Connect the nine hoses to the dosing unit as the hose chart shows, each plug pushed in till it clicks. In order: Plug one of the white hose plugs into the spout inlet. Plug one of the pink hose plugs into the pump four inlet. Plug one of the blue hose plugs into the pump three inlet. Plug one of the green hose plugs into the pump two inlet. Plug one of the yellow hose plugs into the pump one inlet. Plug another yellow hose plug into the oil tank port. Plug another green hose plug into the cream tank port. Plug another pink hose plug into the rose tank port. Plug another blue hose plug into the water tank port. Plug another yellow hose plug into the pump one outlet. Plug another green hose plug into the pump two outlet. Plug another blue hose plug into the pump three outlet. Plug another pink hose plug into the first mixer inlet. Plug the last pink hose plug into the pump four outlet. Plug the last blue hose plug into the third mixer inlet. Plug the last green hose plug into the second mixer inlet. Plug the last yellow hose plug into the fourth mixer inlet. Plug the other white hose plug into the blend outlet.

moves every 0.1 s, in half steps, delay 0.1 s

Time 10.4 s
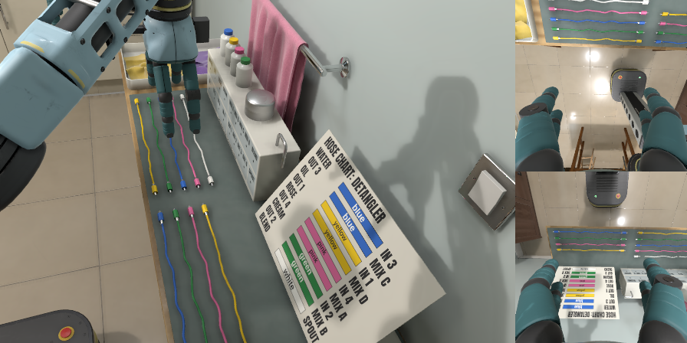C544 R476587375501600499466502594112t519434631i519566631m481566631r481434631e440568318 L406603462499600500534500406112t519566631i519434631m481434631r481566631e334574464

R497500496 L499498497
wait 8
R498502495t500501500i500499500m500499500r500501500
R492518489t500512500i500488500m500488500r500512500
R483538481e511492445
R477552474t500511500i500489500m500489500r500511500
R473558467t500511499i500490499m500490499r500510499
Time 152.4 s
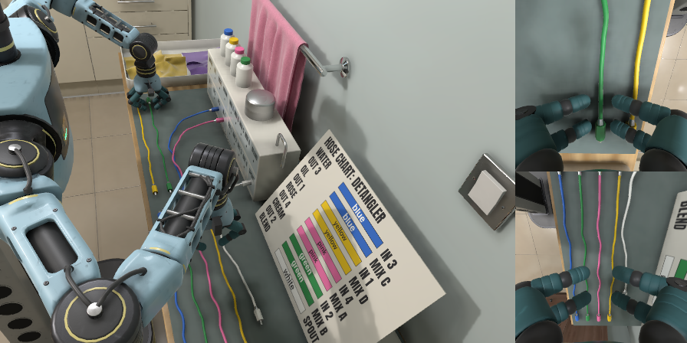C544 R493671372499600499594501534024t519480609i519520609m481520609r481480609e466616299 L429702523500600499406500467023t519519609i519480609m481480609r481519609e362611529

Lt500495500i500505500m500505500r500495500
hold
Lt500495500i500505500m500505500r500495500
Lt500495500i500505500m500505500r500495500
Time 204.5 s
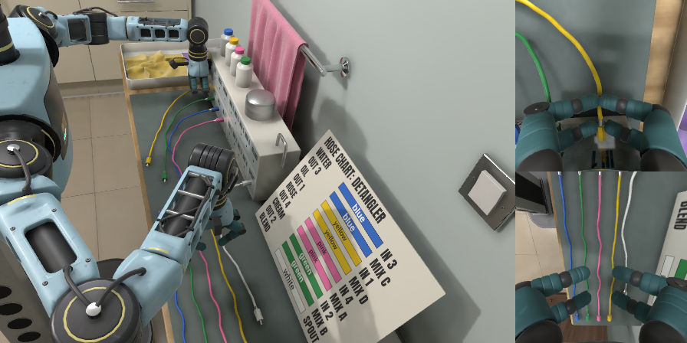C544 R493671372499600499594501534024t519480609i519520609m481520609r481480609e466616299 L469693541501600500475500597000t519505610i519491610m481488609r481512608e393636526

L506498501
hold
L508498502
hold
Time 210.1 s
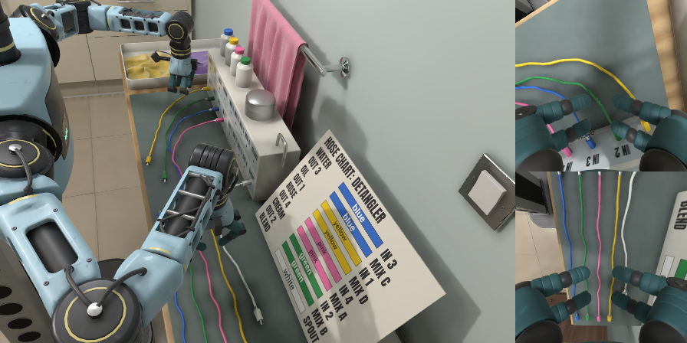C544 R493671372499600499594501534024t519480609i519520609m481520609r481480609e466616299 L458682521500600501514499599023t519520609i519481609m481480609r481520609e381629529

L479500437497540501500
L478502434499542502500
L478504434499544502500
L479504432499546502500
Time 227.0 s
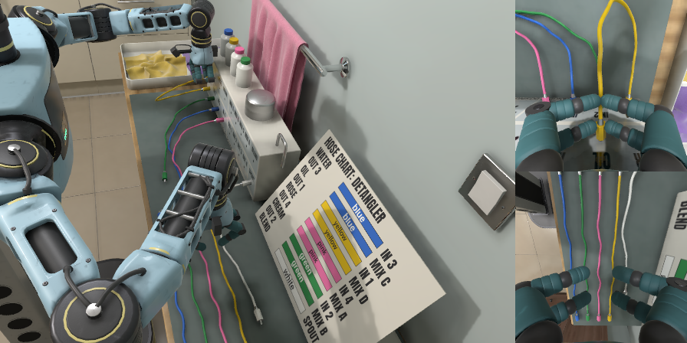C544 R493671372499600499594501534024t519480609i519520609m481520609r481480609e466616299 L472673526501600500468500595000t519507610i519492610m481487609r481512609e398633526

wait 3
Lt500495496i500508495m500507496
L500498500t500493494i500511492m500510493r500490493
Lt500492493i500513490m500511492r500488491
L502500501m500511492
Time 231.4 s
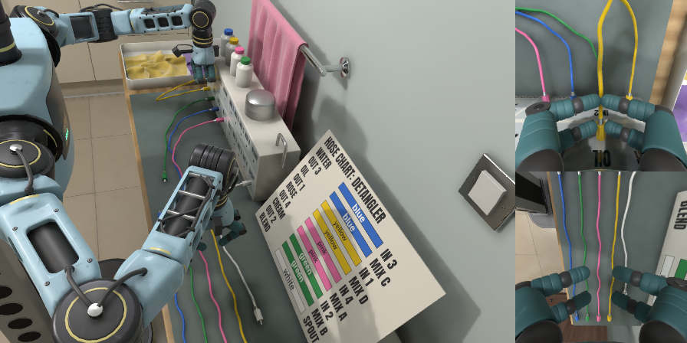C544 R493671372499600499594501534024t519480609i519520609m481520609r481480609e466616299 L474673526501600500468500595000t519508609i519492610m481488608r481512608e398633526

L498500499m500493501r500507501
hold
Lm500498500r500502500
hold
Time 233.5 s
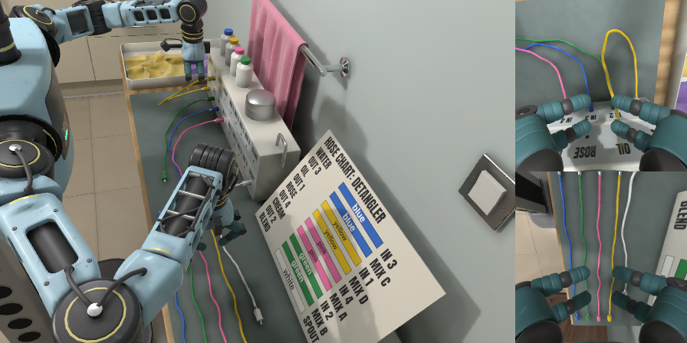C544 R493671372499600499594501534024t519480609i519520609m481520609r481480609e466616299 L467666516501600501483500599022t519520609i519481610m481480609r481520609e394629528

L476500440499534502500
L478502439497536501500
L480504440498536499500
L482506436498538499500
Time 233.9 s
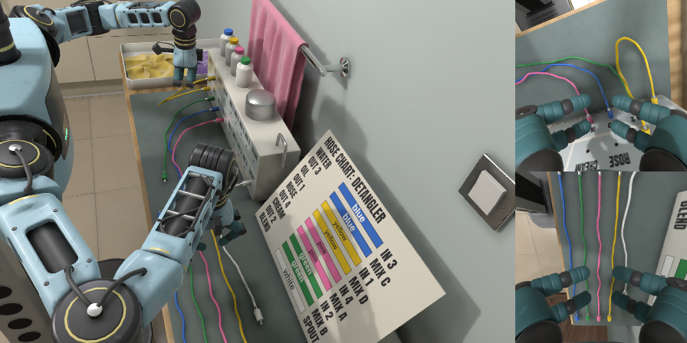C544 R493671372499600499594501534024t519480609i519520609m481520609r481480609e466616299 L463666506500600501503499600022t519520609i519481610m481480609r481520609e393630528

L481508433500540500500
L482512431499542502500e517504497
L483514434499544502500
L485516435499544502500e520500494
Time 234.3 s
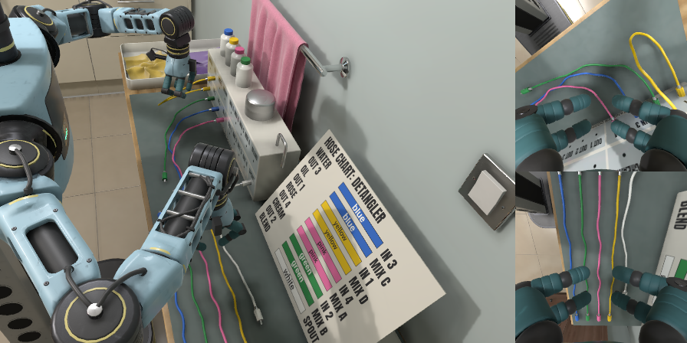C544 R493671372499600499594501534024t519480609i519520609m481520609r481480609e466616299 L460667495501600500526499596022t519520609i519481610m481480609r481520609e394631528

L485520433499546502500
L485524433499546502500
L486528436499546502500
L486528436500544500500
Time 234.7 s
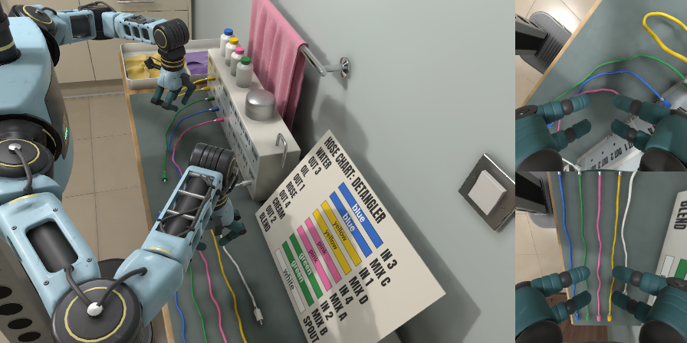C544 R493671372499600499594501534024t519480609i519520609m481520609r481480609e466616299 L458671483500600501551500586022t519520609i519481610m481480609r481520609e398632526

L487528438500544500500
L488528441500542500500
L491526445500540500500
L492526447500538500500
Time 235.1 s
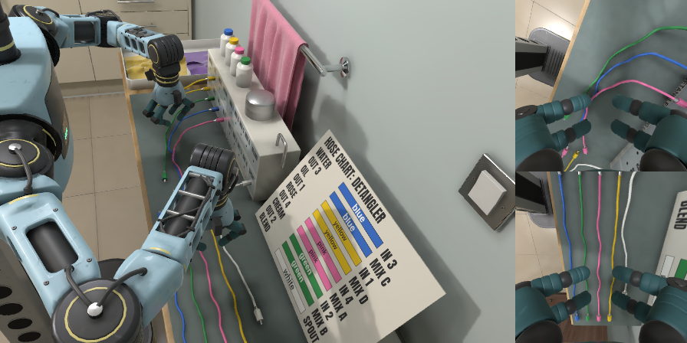C544 R493671372499600499594501534024t519480609i519520609m481520609r481480609e466616299 L456676473500600501572500570022t519520609i519481610m481480609r481520609e402636524

L493524450500536500500
L494524453500534500500
L495522455500530500500
L497522459500528500500
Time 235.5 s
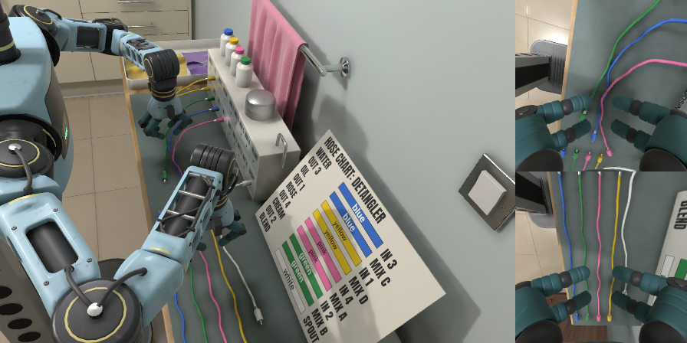C544 R493671372499600499594501534024t519480609i519520609m481520609r481480609e466616299 L455680464499600502585500552022t519520609i519481610m481480609r481520609e407639520

L500522462498524499500
L499522469498522499500
L499522471498520499500
L499520475500518500500
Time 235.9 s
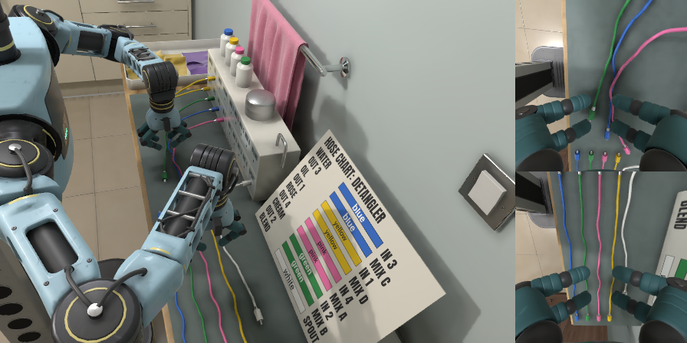C544 R493671372499600499594501534024t519480609i519520609m481520609r481480609e466616299 L455684457500600501592500538022t519520609i519481610m481480609r481520609e411642517

L499520475500516500500
L500520478500514500500
L499518479500514500500
L499518484500512500500
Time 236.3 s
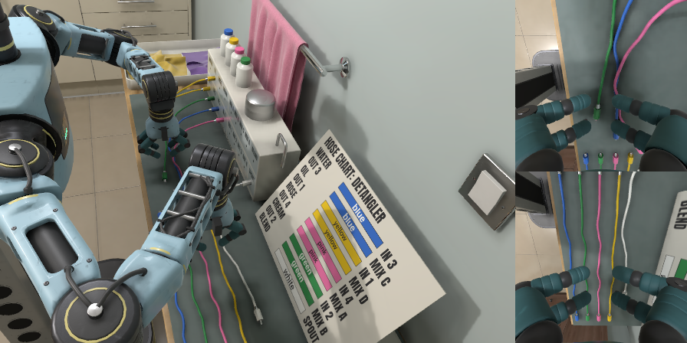C544 R493671372499600499594501534024t519480609i519520609m481520609r481480609e466616299 L456688453499600502596500529022t519520609i519481610m481480609r481520609e414644514

L499516484500512500500
L499516484498510499500
L498514486498508499500
L498510490498506499500
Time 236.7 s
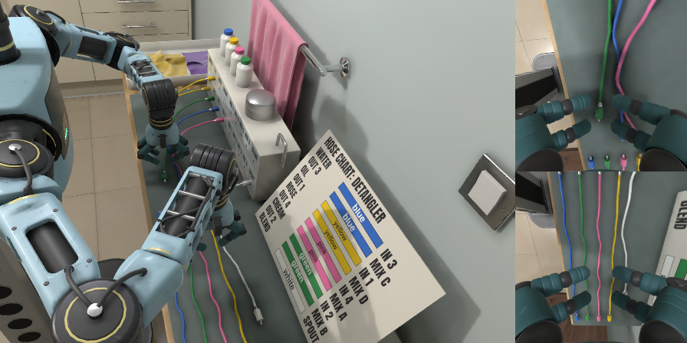C544 R493671372499600499594501534024t519480609i519520609m481520609r481480609e466616299 L456691449499600502598500522022t519520609i519481610m481480609r481520609e415645512

hold
hold
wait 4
L496500503
hold
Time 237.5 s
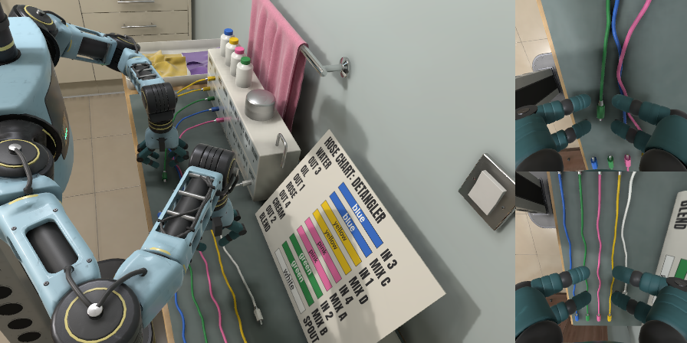C544 R493671372499600499594501534024t519480609i519520609m481520609r481480609e466616299 L456692448500600501598500519022t519520609i519481610m481480609r481520609e415646512

hold
hold
hold
L497504501
L496508503
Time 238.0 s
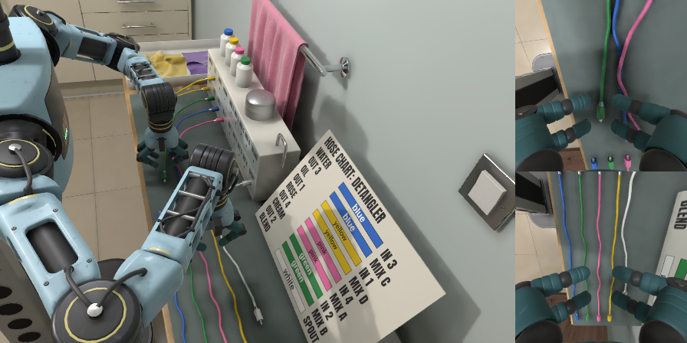C544 R493671372499600499594501534024t519480609i519520609m481520609r481480609e466616299 L456693448500600501598500519022t519520609i519481610m481480609r481520609e415646512

L496512503
L497514505
L497514505502502501500
L497514505
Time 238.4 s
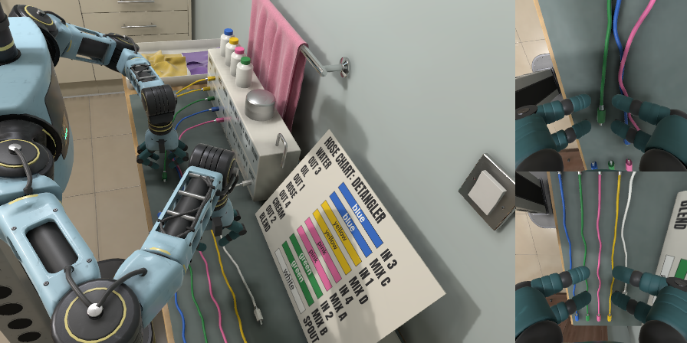C544 R493671372499600499594501534024t519480609i519520609m481520609r481480609e466616299 L455695449499600501598500519022t519520609i519481610m481480609r481520609e414646512

L496514503
L496514503
L496512503
L496512503
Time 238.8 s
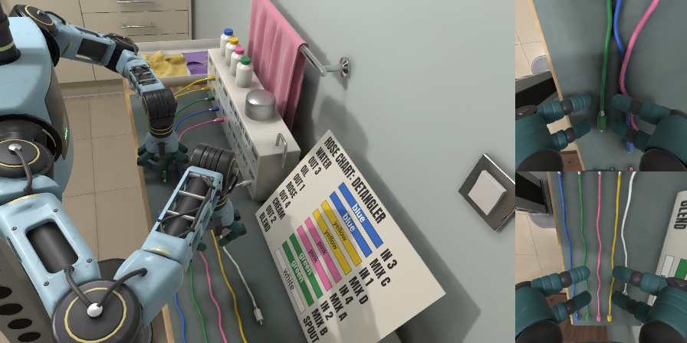C544 R493671372499600499594501534024t519480609i519520609m481520609r481480609e466616299 L455697449499600502598501518022t519520609i519481610m481480609r481520609e414647512

L497512501
L499514502
L500512500
L500512500
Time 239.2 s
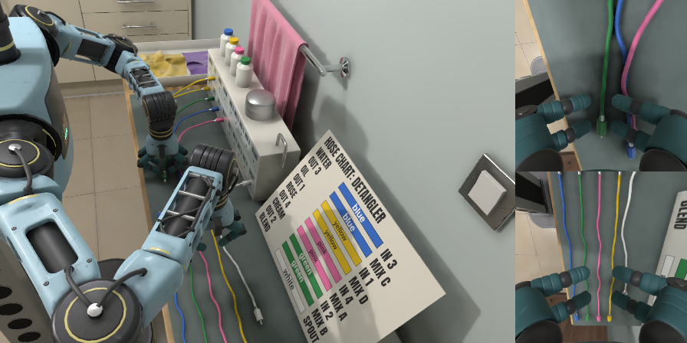C544 R493671372499600499594501534024t519480609i519520609m481520609r481480609e466616299 L455700450499600502598501518022t519520609i519481610m481480609r481520609e413647512

L498510499
L497508501
L497506501
L497504501
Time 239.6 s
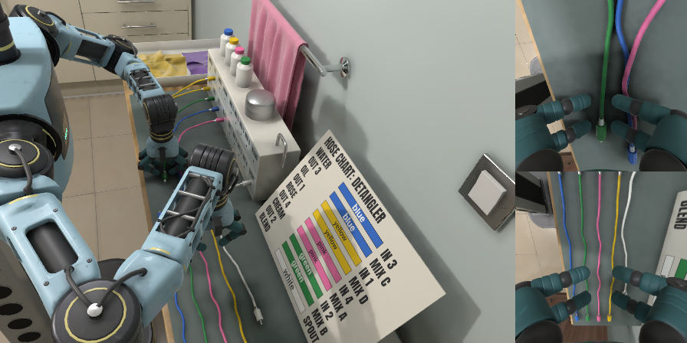C544 R493671372499600499594501534024t519480609i519520609m481520609r481480609e466616299 L455701450499600502598501518022t519520609i519481610m481480609r481520609e413648512

L498504499
L498504499
hold
L497504501
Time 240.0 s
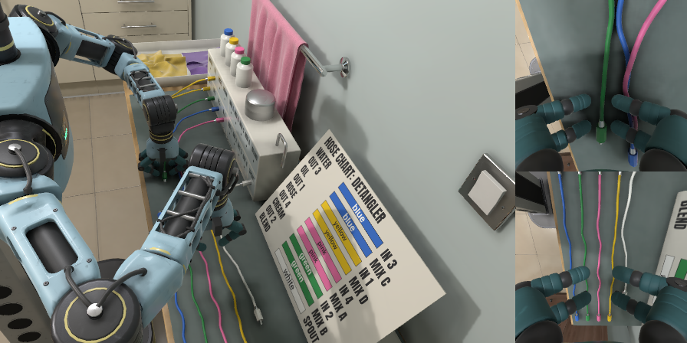C544 R493671372499600499594501534024t519480609i519520609m481520609r481480609e466616299 L455702450499600502598500518022t519519609i519481610m481480609r481520609e413648512

L497500501
Lr500499500
Lt500501500
hold
hold
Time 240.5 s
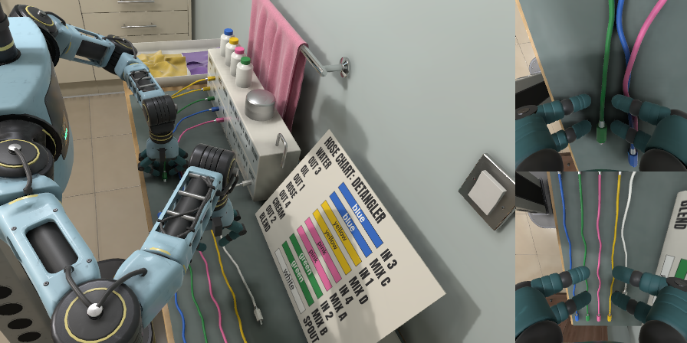C544 R493671372499600499594501534024t519480609i519520609m481520609r481480609e466616299 L455702450499600502598500518022t519519609i519481610m481480609r481520609e413648512

hold
Lt500496500i500506499m500505500r500495500
hold
Lt500495500r500495500
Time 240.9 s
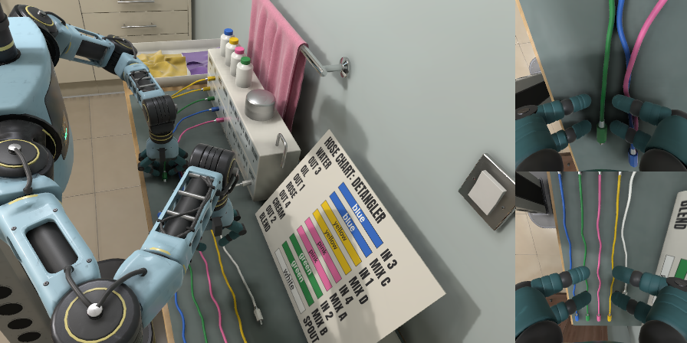C544 R493671372499600499594501534024t519480609i519520609m481520609r481480609e466616299 L455702450499600502598500518021t519519609i519482610m481481609r481518609e413648512

Lt500495500i500505500m500505500r500495500
Lt500495500i500505500m500505500r500495500
Lt500495500i500505500m500505500r500498500
Lt500495500i500505500m500499500r500501500
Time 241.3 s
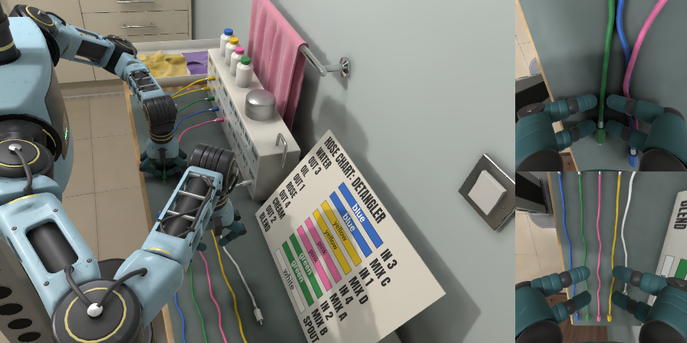C544 R493671372499600499594501534024t519480609i519520609m481520609r481480609e466616299 L455702450499600502598501518008t519513609i519488609m481486609r481513609e413648512

Lt500495500i500505500
Lt500495500i500505500
Lt500495500i500505500
Lt500495499i500506499
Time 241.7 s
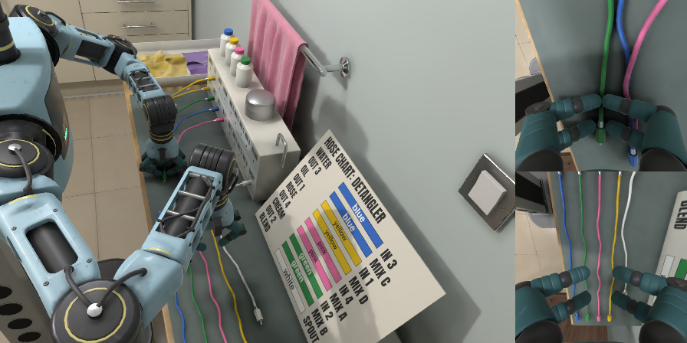C544 R493671372499600499594501534024t519480609i519520609m481520609r481480609e466616299 L455702450499600502598501518000t519508610i519493610m481486609r481514609e413648512

Lt500498498i500503497m500503499r500497499
Lt500496496i500506495m500506497r500494497
hold
hold
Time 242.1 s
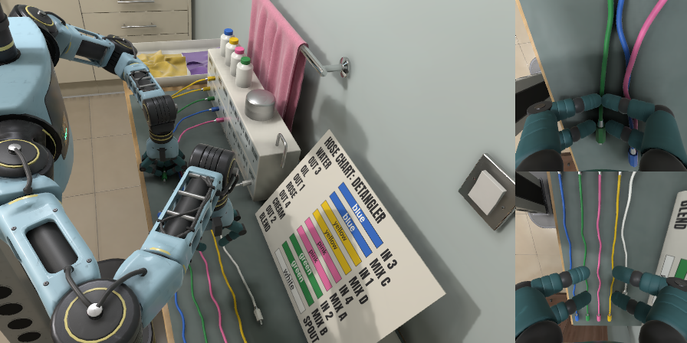C544 R493671372499600499594501534024t519480609i519520609m481520609r481480609e466616299 L455702450499600502598501518000t519507610i519493610m481487609r481513609e413648512

L497502501
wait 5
Lr500496498
hold
hold
hold
hold
L497494501
L497486501
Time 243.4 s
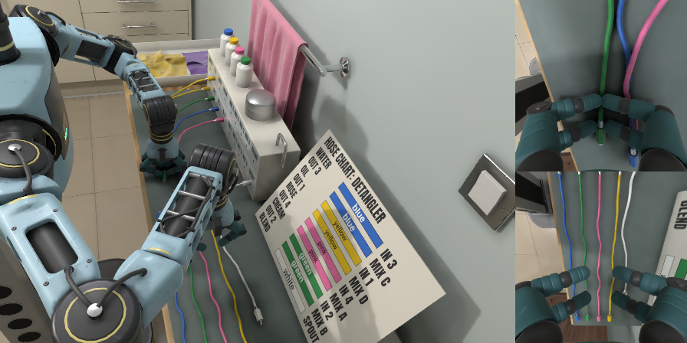C544 R493671372499600499594501534024t519480609i519520609m481520609r481480609e466616299 L455702450499600502598501518000t519507610i519493610m481487608r481512609e413648512

L496480503
L496478503
L498480504
L499480502
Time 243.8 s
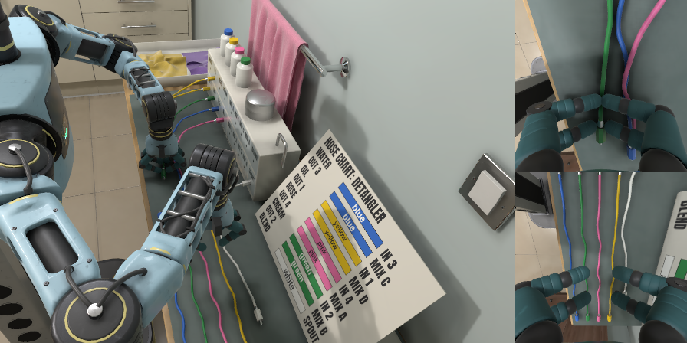C544 R493671372499600499594501534024t519480609i519520609m481520609r481480609e466616299 L455699450499600502598501518000t519507610i519493610m481487609r481512609e413647513

L498482504
L496482503500498500500
L497480505
L499478506500496500500
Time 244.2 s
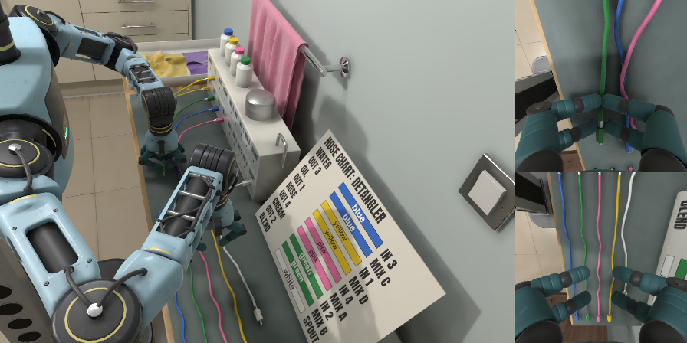C544 R493671372499600499594501534024t519480609i519520609m481520609r481480609e466616299 L455696450499600502598501519000t519507610i519493610m481487609r481512609e413646513

L501478507500492500500
L499478506498490499500
L500478509498488499500
L498476513500484500500
